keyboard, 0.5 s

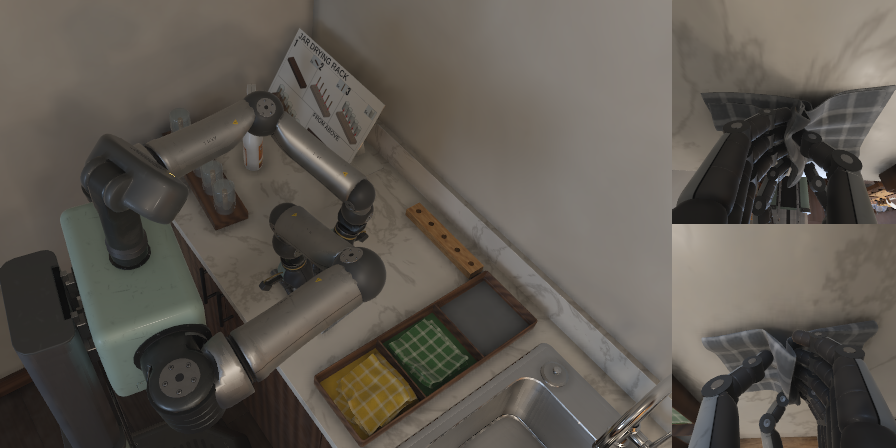R 17 1372 927, 15 98 10, -59 1 81, 22, tips 0 -21 145, 23 18 147, 0 18 147, -23 16 147. L 72 1382 991, -29 94 -16, 54 2 -84, 1, tips 0 17 145, 23 -1 145, 0 -2 147, -23 3 146. Base. Camera 2320, 6 76 64, 100 -8 0

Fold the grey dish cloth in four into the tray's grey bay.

R> x15 thumb 0 5 0 index 0 -7 0 middle 0 -7 0 ring 0 -8 0 L> x1
